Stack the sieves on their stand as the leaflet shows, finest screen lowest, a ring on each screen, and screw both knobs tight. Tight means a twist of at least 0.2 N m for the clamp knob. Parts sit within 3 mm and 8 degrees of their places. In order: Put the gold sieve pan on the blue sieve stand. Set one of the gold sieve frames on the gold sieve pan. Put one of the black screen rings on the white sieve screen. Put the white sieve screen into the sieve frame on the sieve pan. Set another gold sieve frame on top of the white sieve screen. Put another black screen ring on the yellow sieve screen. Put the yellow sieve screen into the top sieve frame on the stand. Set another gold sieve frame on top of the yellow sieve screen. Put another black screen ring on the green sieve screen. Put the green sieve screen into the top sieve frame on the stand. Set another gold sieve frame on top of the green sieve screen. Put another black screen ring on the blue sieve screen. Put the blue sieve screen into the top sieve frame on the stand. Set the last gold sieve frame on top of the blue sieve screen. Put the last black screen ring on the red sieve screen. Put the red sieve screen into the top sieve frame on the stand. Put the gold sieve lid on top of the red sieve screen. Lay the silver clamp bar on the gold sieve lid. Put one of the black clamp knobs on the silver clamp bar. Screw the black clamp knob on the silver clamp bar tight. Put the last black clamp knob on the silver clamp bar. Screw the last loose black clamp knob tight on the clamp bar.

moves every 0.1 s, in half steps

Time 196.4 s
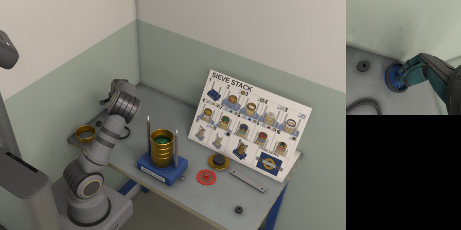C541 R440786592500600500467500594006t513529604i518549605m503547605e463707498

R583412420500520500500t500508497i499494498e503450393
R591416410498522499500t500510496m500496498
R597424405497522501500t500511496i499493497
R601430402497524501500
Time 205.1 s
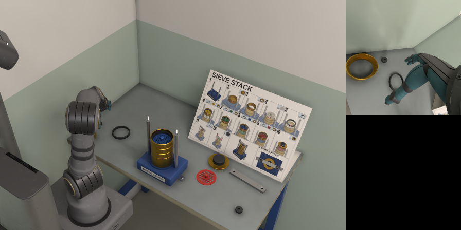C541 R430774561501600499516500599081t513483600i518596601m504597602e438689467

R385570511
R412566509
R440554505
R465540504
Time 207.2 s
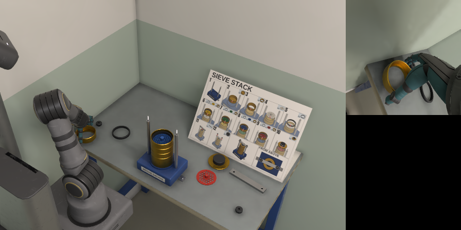C541 R412795563500600500516500599081t513483600i518596601m504597602e413693481

Rt500509504i500491504m500491503
Rt500513504i500487504m500488503
Rt500511503i500487503m500488502
Rt500505501i500493501
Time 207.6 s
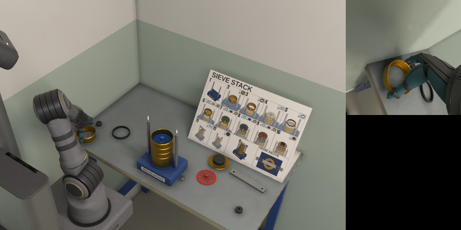C541 R412795563500600500516500599081t513492603i518585604m504586605e413693482

Rt500494498m500499500
Rt500504501i499492502m500498501
Rt500514502i499488502m500495500
Rt501523503i499485502m500492501
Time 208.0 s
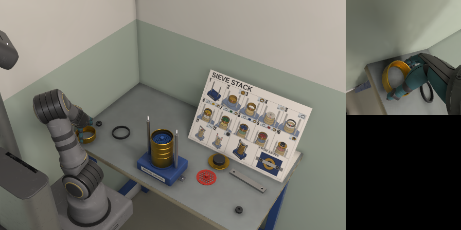C541 R412795563500600500516500599080t512490603i518582605m504583605e413693481

hold
Rt501525504i500479500m500487500
Rt500524504i500478500m500486499
Rm500487499
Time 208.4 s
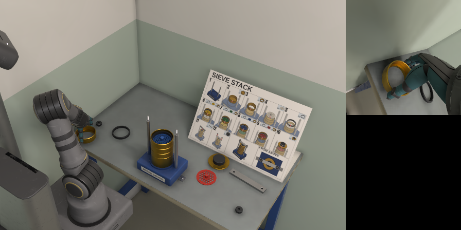C541 R412795563500600500516500599079t513490603i518581605m503582606e413693481

Ri499481500m500489499
hold
hold
R502498501
R502496501
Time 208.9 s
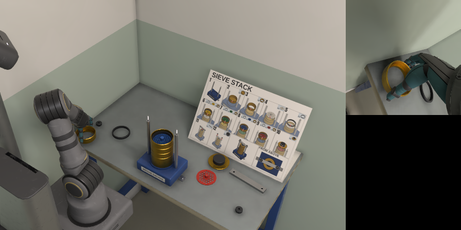C541 R412795563500600500516500599080t512489603i518581605m503581605e414693481

R502492501
R502486501
R502476501
R503466502
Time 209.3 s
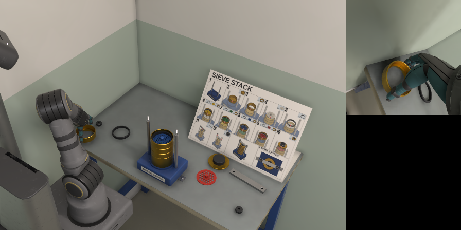C541 R412793563500600500516500599080t512489603i518581605m503581605e416692481

R516450512
R533434523500502500500
R563420532500504500500
R590414530500506500500
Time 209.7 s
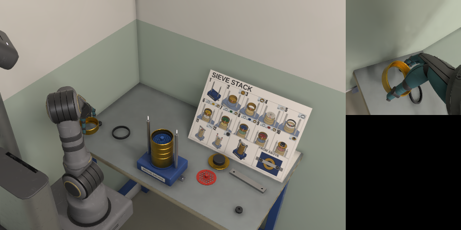C541 R417784566500600500518500598080t513489603i518581605m503581605e424690478

R614414521500508500500
R629420512500508500500e573494463
R637426500500508500500e577498459
R642432491500508500500
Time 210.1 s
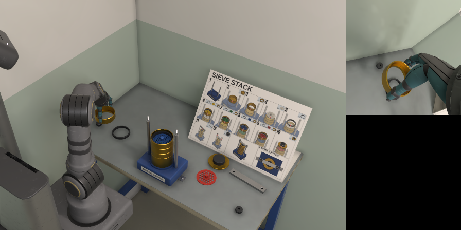C541 R436771568500600500521500598080t513489603i518581605m503581605e434689473

R644438481500510500500
R643440474500510500500
R643442464500510500500
R641442455498510499500
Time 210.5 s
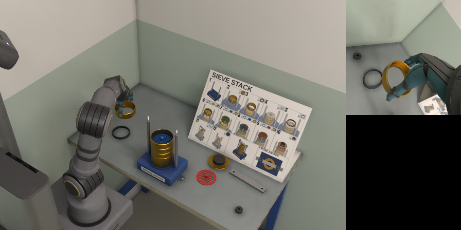C541 R457762565500600501526500596080t513489603i518581605m503581605e447691465

R639444447498510499500
R634444439498510499500
R630446430500512500500
R625448420500514500500
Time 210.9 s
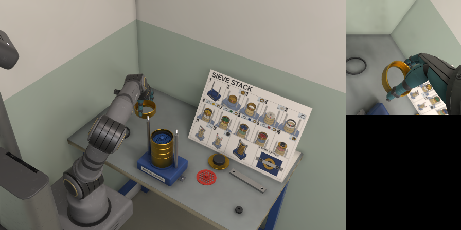C541 R475755557500600500531500595080t513489603i518581605m503581605e456695455

R613450405500516500500
R600452392500518500500e501530416
R579458377498520499500
R558468369498520499500
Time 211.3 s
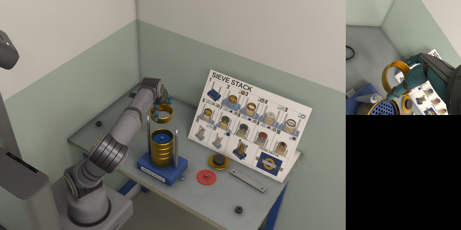C541 R493747539500600501540500592080t513489603i518581605m503581605e458700442

R526488375498520499500
R502506391498518499500
R486520421t500529504i499482500m501490500
R481526451498508499500
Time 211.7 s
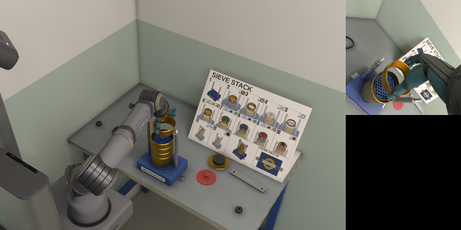C541 R494747523500600501548499588080t512489603i518581605m503581605e452705428

R485522474
R493516489499502502500
R498508496
hold
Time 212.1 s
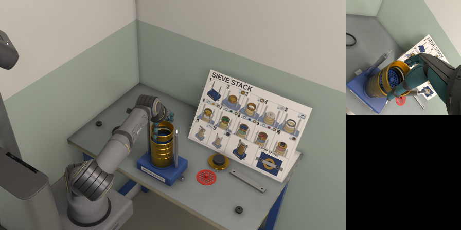C541 R492750521500600500549500587079t512490603i518582604m503582605e450707425

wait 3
R500502500
R500504500
R500508500
R500510500
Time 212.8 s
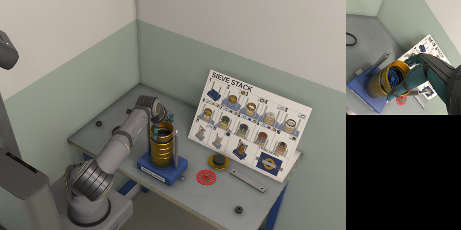C541 R492751520500600500549500587079t512490603i518582604m503582605e450707425

R500514500
R500514500
R500516500
R502514501
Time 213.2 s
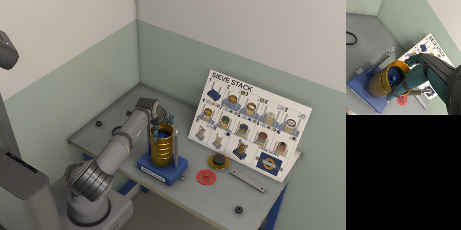C541 R492753520500600500549500587079t512490603i518582604m503582605e450707425

R502510501
R502506501
hold
hold
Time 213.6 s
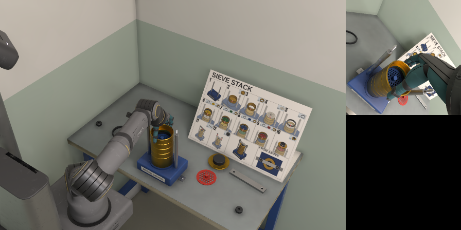C541 R492754520500600500549500587079t512490603i518582604m503582605e450707425

Rt500520504i499487501m501492500
Rt500505501i500496500m500498500
Rt500499500i500501500m500501500
Rt500499499i500501500m500501500
Rt500499499i500502500m500502500
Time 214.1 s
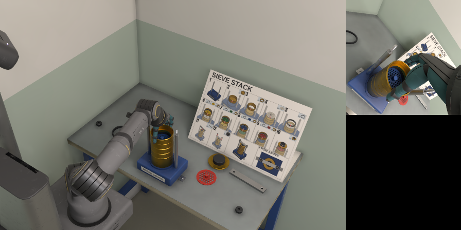C541 R492754520500600500549500587081t512488602i518584604m503584605e450707425

Rt500498499i500502500m500502500
Rt500494497i500507500m500508499
Ri500509497m500509498
Rt500498498i500507498
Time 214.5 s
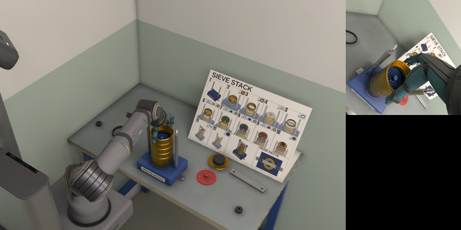C541 R492754520500600500549500587081t513483600i518591603m503591604e450707425

Rt500501501i500503499
R502496501t500503502
R502482501
R497466505
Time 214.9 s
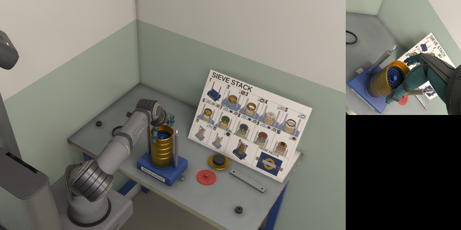C541 R492753520500600500549500587081t512485601i518593602m503593603e450707425

R483454516500502500500
R466452533500506500500
R441468557500510500500
R419492577500512500500
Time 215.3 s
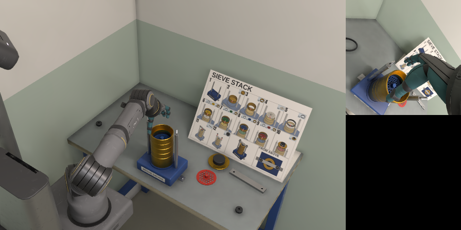C541 R488747524500600500551500586081t512486602i518593602m503593603e449705427

R408520591500514500500e492454566
R408540596500514500500e509458574
R411556598500514500500e519462583
R415566596502514501500e521464595
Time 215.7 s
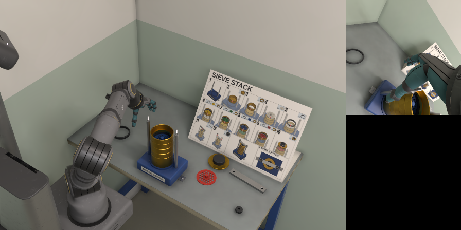C541 R473752540500600499558500581081t513486602i518593602m503593603e449698438

R418574595502514501500e511464608
R422578593502514501500e497464618
R423584591502514501500e472464629
R426586589503514499500
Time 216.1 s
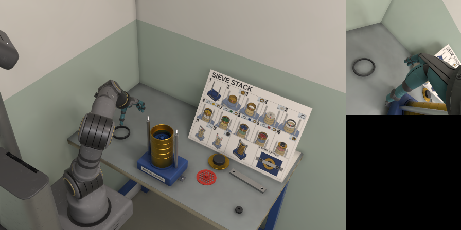C541 R460764554499600499564501577081t513486602i518593602m503593603e450692455

R430592586503512499500
R436594580503512499500
R448590569503510499500
R462582554503508499500
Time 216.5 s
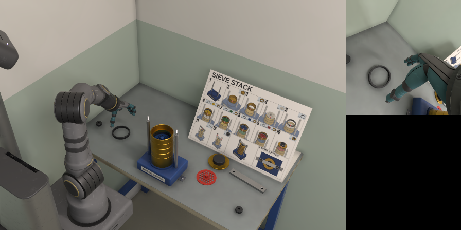C541 R450779565500600499569501573081t513486602i518593602m503593603e430689476

R477566537
R487552525502504501500
R494534513
hold
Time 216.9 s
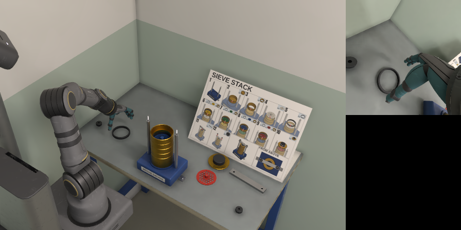C541 R448786569500600500570500571081t513486602i518593602m503593603e417693486

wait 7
R501500498
hold
hold
R503500499
hold
hold
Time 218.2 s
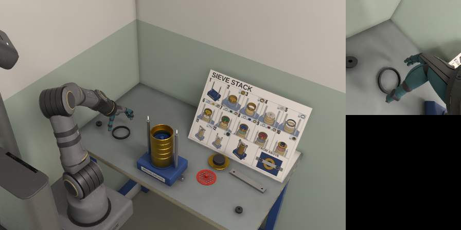C541 R448787569500600500570500571081t513486602i518593602m503593603e417694487

R503502499
R503518499
R502538501
R502554501
R502560501
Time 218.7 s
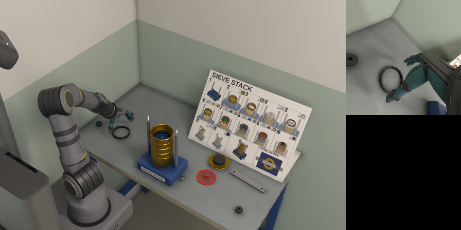C541 R448791569500600500570500571081t513486602i518593602m503593603e414695490

R503552499
R501538498
R501522498
hold
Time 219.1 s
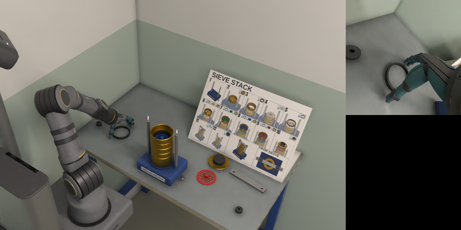C541 R448798569500600500570500571081t513486602i518593602m503593603e410698494

hold
Rt500503501i500496502m500497501
R502500501t500509503i500490503m500492502
Rt500512503i500487503m500488502
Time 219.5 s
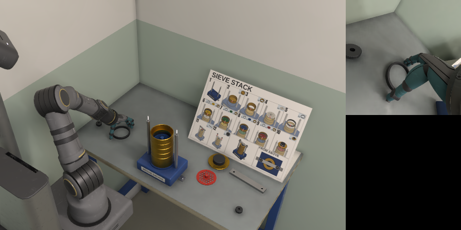C541 R448799569500600500570500571081t513489603i518590604m503591604e410699495

Rt500510502i500489501m500489501
Rm500488500
Rt500492498i500501500m500494500
Rt500491498m500494501
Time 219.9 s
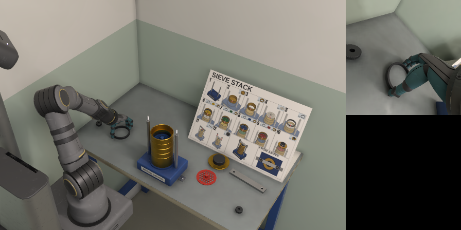C541 R448799569500600500570500571074t513494604i518581605m503580605e410699495

Rt500509502i500494501m500499501
Rt501521503i499488501m501495501
Rt501529502i499483500m501493500
Rt501526500i499483500m501491500
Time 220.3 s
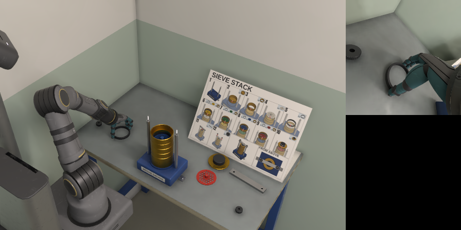C541 R448799569500600500570500571070t513497605i518580605m503580605e410699495

Rt501524500i499482500
Rm500490500
Rt500523500
R501500498
R501498498
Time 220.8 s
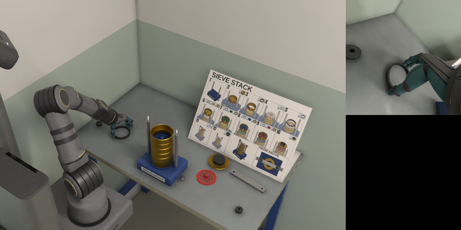C541 R448799569500600500570500571070t512497605i518579605m503580605e410699495

R501492498
R501486498e515490491
R503476499e519486484
R504466500e525482478
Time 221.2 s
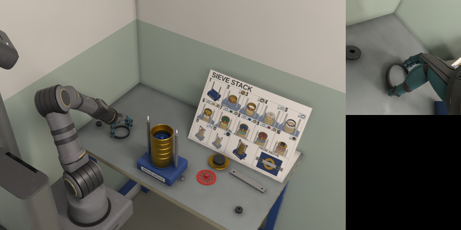C541 R448797569500600500570500571070t512497604i518579605m503579605e411698494

R517450496500496500500e538474465
R531434491500492500500e556466452
R561420481500484500500e581462437
R585414473500478500500
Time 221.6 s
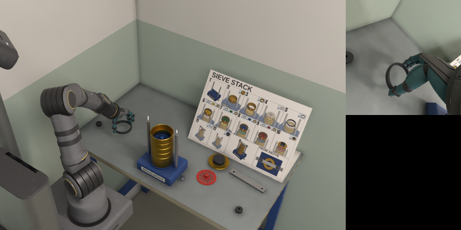C541 R451788568500600500568500574070t512497604i518579605m503579605e419693487

R606416465500474500500
R617420459500470500500
R623426456500468500500
R626432453500466500500
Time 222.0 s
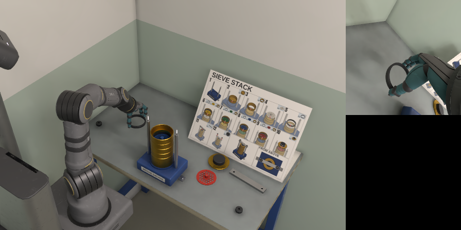C541 R468776563500600500556500583070t512497604i518579605m503579605e433689476

R629438448500466500500
R627444442501464498500
R625450434501464498500
R622456428501464498500
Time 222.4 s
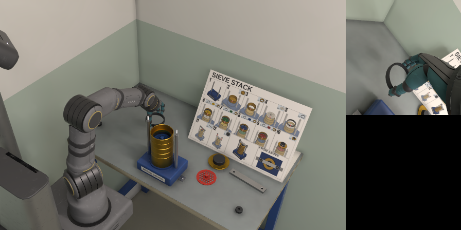C541 R487767554499600500541500591069t512497604i518579605m503579605e440689469

R621466419501464498500
R619478411498464499500
R615490402498464499500
R609500396498466499500
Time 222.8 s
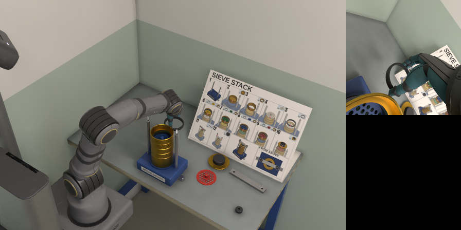C541 R505762542500600500523500597069t512497604i518579605m503579605e453693459

R604516393500466500500
R600534392500468500500
R589556398500470500500
R581578404498474499500
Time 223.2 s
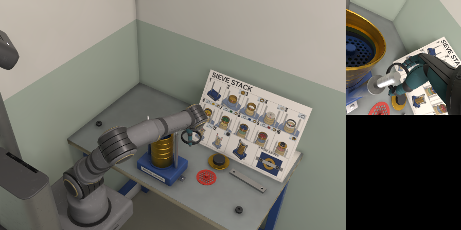C541 R520766526500600501506499600069t512497604i518579605m503579605e465701448

R570596414498476499500
R561608425498480499500
R550608439498484499500
R536600454498488499500
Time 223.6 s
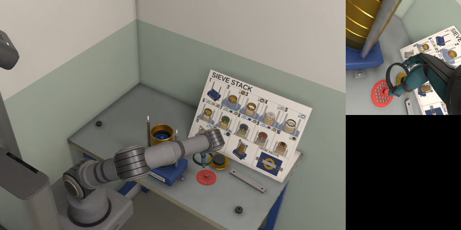C541 R530781513500600501494499600069t512497604i518579605m503579605e475712442

R523578470
R514558481500494500500
R507536488
R503520495
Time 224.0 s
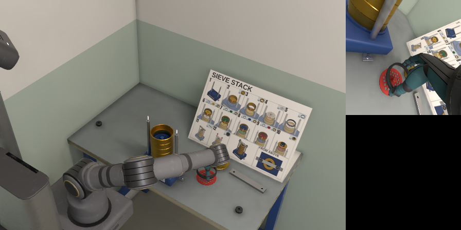C541 R533791509500600500490500600069t512497604i518579605m503579605e479718441

hold
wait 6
R499500502
hold
hold
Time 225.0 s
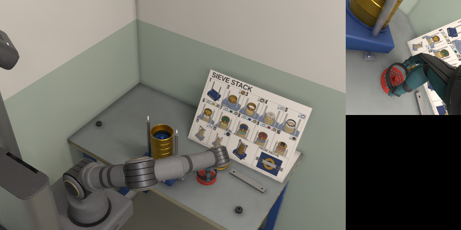C541 R533792509500600501490499600069t512497604i518579605m503579605e479718440

hold
R499508502
R502518501
R502526501
R502530501
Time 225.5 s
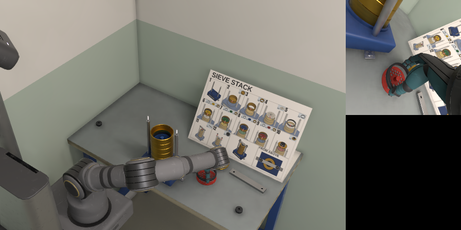C541 R533794509500600501490499599069t512497604i518579605m503579605e480719441

R500524500
R500518500
hold
hold
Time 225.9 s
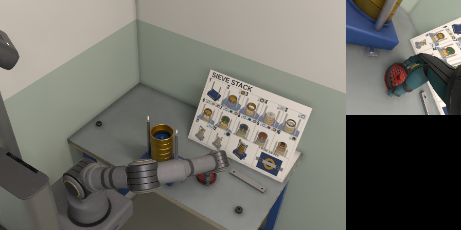C541 R533798509500600501490499599069t512497604i518579605m503579605e481721440

hold
hold
Rt501517501i499487501m501494500
Rt500506501i500496501m500498500
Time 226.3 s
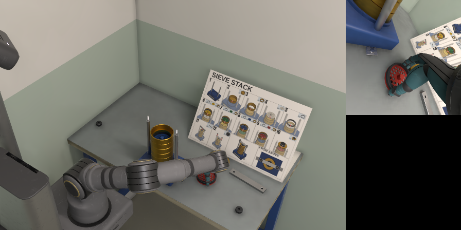C541 R533798509500600501490499600070t512497604i518579605m503579605e481721440

Rt500499500i500501500m500501500
Rt500499500i500501500m500501500
Rt500499500i500502500m500502500
Rt500499500i500502500m500503500
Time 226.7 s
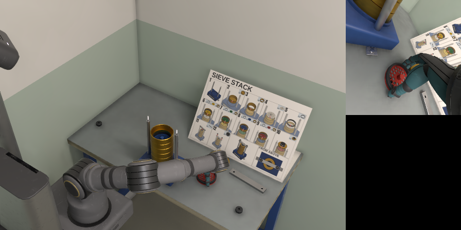C541 R533798509500600501490499600075t512494604i518581605m503581605e481721440

Rt500496499i500507499m500507500
Rt500492498i500510498m500510499
Rt501494499m501508499
hold
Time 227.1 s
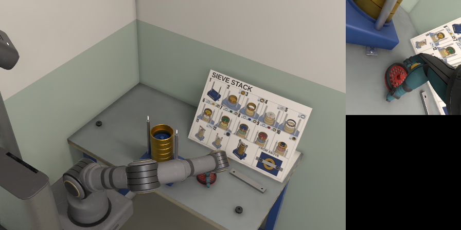C541 R533798509500600501490499600081t513488603i518591603m503591605e481721440

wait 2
R499498502
R499488502
R499478502
R503470499
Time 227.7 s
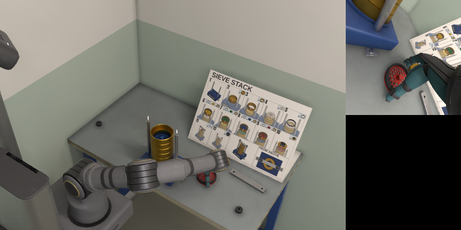C541 R533797509500600501490499600081t513487602i518592603m504591605e481720440

R504470498
R504476498
hold
hold
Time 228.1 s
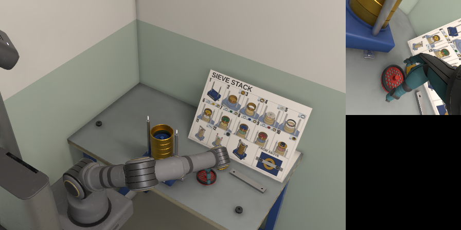C541 R534793509500600501490499600081t513487602i518592603m504591605e480719441

Rt500504502i499495502m500497501
Rt500509502i499490502m500491501
Rt500512502i500487502m500488501
Rt500513501i500489500m500488500
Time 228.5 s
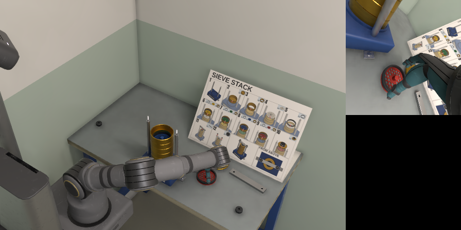C541 R534793509500600501490499600077t513494604i517582606m504584606e480719441

Ri500489500m500489500
Rt500507499i500489500m500489500
Rt499504499i500488500m500488500
Rt499509500i500494500m500489500
